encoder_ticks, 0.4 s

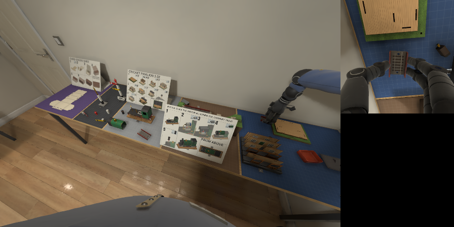R joints 100 52 -125 73 -66 13 -50, 843 -611 66, 1 0 -100, -95 30 -1, 38, tips 0 -29 175, 15 31 177, -15 31 177. Torso joints 733. Base. Camera 135 7 748, 66 14 -73, 20 -98 -1
3191,2641,631,2878,1298,2198,1474,38,0,-29,175,15,31,177,-15,31,177,733,0,0,2048

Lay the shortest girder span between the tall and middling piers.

3203,2645,633,2885,1285,2198,1474,23,0,-6,167,15,12,171,-15,13,172,733,0,0,2048
